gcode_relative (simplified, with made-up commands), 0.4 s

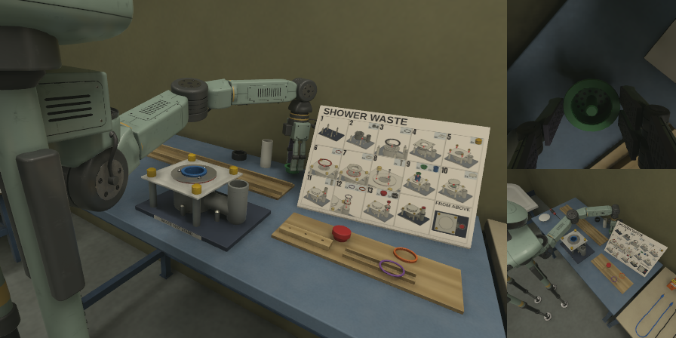R 879 -114 901, 0 0 -100, -70 -71 0, 56. Base. Camera -25 -473 1252, 81 46 -37, 52 -85 7

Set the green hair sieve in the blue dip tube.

G91 G1 X-2.1 Y0.2 Z76.6 A0.0 B0.0 C0.0 S46.8
